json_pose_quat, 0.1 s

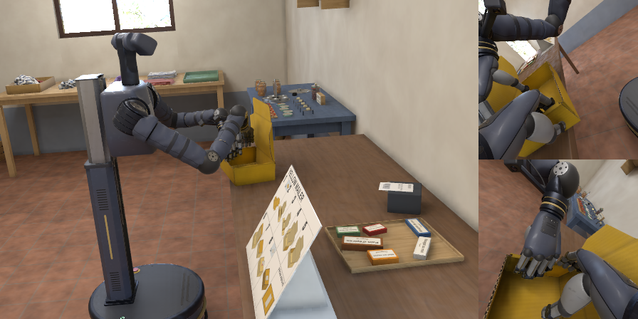R 491 141 875, 1 5 -100, 22 97 6, 84, tips 14 -3 124, 21 95 125, 4 97 125, -13 97 121, -28 97 106. L 417 179 821, 2 -15 -99, -19 97 -16, 6, tips 16 -42 123, 21 -62 125, 4 -63 125, -12 -63 121, -27 -65 109. Base. Camera 386 -2010 1517, 4 95 -31, 100 -6 -6
{"right": {"position": [0.491, 0.141, 0.875], "rotation": [0.004, 0.112, 0.993, 0.028], "gripper": 0.084, "thumb": [0.014, -0.003, 0.124], "index": [0.021, 0.095, 0.125], "middle": [0.004, 0.097, 0.125], "ring": [-0.013, 0.097, 0.121], "little": [-0.028, 0.097, 0.106]}, "left": {"position": [0.417, 0.179, 0.821], "rotation": [0.004, -0.098, 0.992, -0.078], "gripper": 0.006, "thumb": [0.016, -0.042, 0.123], "index": [0.021, -0.062, 0.125], "middle": [0.004, -0.063, 0.125], "ring": [-0.012, -0.063, 0.121], "little": [-0.027, -0.065, 0.109]}, "base": [0.000, 0.000, 0.000]}

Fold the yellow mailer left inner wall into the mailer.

{"right": {"position": [0.491, 0.130, 0.879], "rotation": [0.002, 0.108, 0.994, 0.022], "thumb": [0.015, -0.003, 0.125], "index": [0.021, 0.095, 0.126], "middle": [0.004, 0.097, 0.126], "ring": [-0.013, 0.096, 0.121]}, "left": {"gripper": 0.000, "thumb": [0.016, -0.047, 0.121], "index": [0.021, -0.057, 0.124], "middle": [0.004, -0.062, 0.125], "ring": [-0.012, -0.064, 0.121], "little": [-0.028, -0.065, 0.109]}}
